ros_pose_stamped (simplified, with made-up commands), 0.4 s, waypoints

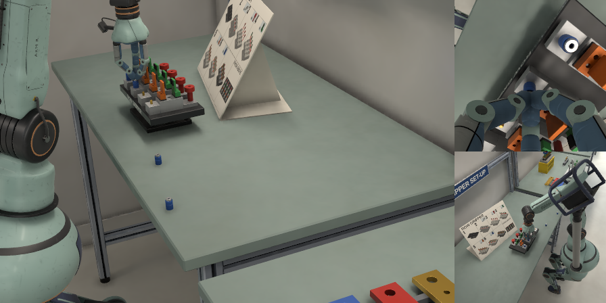R 283 224 122, 0 -1 -100, 100 8 0, 0, tips 0 -6 147, 6 4 147, -5 4 147. Base. Camera -149 -1494 724, 33 84 -43, 92 -39 -6
pose: {position: {x: 0.2826, y: 0.2244, z: 0.1219}, orientation: {x: 0.679, y: 0.734, z: -0.002, w: 0.002}}
gripper: {position: 0.0000}
thumb: {thumb_x: 0.0000, thumb_y: -0.0055, thumb_z: 0.1469}
index: {index_x: 0.0059, index_y: 0.0037, index_z: 0.1466}
middle: {middle_x: -0.0053, middle_y: 0.0038, middle_z: 0.1471}
base: {forward: 0.0000, left: 0.0000, turn_left: 0.000}

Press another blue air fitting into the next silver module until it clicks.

pose: {position: {x: 0.2820, y: 0.2239, z: 0.1244}, orientation: {x: 0.679, y: 0.734, z: -0.001, w: 0.001}}
gripper: {position: 0.0258}
thumb: {thumb_x: 0.0000, thumb_y: -0.0206, thumb_z: 0.1469}
index: {index_x: 0.0180, index_y: 0.0108, index_z: 0.1467}
middle: {middle_x: -0.0183, middle_y: 0.0109, middle_z: 0.1471}
